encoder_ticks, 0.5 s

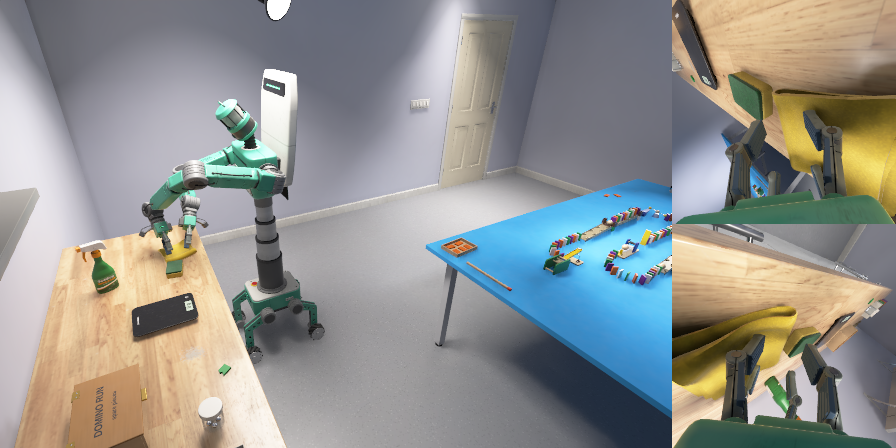R joints 78 -2 84 89 -130 -41 103, 463 245 211, 29 71 -65, -16 70 69, 48. L joints 110 6 39 78 -73 -90 -112, 546 262 209, -12 68 -73, 15 -71 -69, 48. Torso joints 366. Base. Camera 545 1904 1103, -42 -78 -46, -88 47 0
2940,2025,3008,3055,569,1584,3225,48,3295,2113,2490,2936,1218,1020,779,48,366,0,0,2048

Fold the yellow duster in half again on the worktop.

3016,2006,3005,3049,698,1510,3173,45,3323,2122,2503,2922,1262,980,838,48,367,0,0,2048
